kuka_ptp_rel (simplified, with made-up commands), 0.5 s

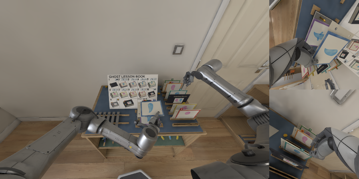R joints 19 68 -9 102 54 -71 32, 629 -563 1009, 0 3 -100, 98 -19 -1, 18, tips 16 33 134, 25 68 135, 6 68 135, -11 68 132. L joints 63 7 -105 110 -8 -75 -82, 444 -247 933, 72 -69 8, -4 7 100, 0, tips 17 -42 134, 26 -59 136, 6 -58 135, -11 -46 60. Torso joints 763. Base. Head -12 41. Camera 137 -21 1469, 73 -15 -67, -20 -98 0

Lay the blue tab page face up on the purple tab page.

R: PTP_REL {A1 -1.53, A2 -1.68, A3 -1.27, A4 -0.96, A5 -3.20, A6 2.45, A7 -0.36}
R: GRIP(18.4)
L: PTP_REL {A1 -2.92, A2 -0.58, A3 0.48, A4 -2.47, A5 -0.34, A6 1.80, A7 3.00}
L: SET_thumb({thumb_x -1.0, thumb_y 0.1, thumb_z -0.1})
